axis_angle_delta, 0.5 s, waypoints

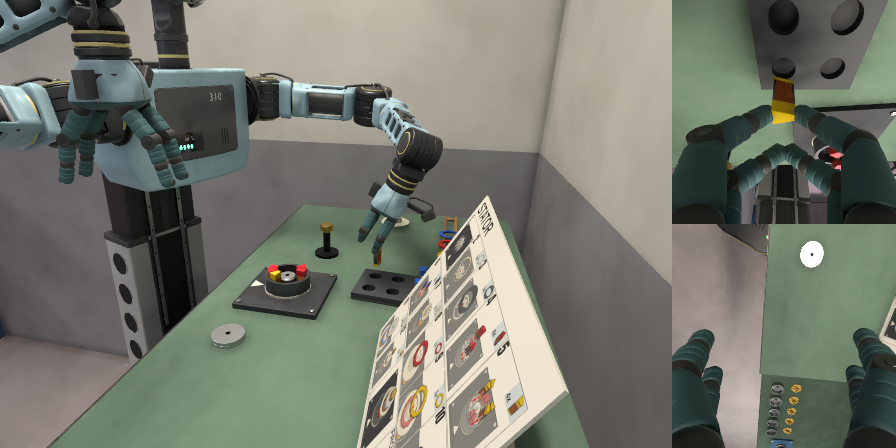R 341 -304 321, 0 0 -100, 88 47 0, 112, tips 19 -66 131, 19 66 131, -19 66 131, -19 -66 131. L 448 145 97, -39 -11 -91, 26 -97 0, 13, tips 19 14 130, 19 -15 131, -19 -5 127, -19 7 127. Base. Camera 867 -594 451, -53 77 -35, 82 57 0

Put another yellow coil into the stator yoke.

right position: 0.0 0.0 0.0; thumb: 0.0 0.0 0.0; index: 0.0 0.0 0.0; middle: 0.0 0.0 0.0; ring: 0.0 0.0 0.0
left position: -2.7 -3.1 3.0; rotation: 0.01 0.00 -1.00 47.5; gripper: 0.0; thumb: 0.0 -1.5 -0.6; index: 0.0 2.3 -1.1; middle: 0.0 1.1 -0.6; ring: 0.0 -1.1 -0.6
base: 0.0 0.0 0.0
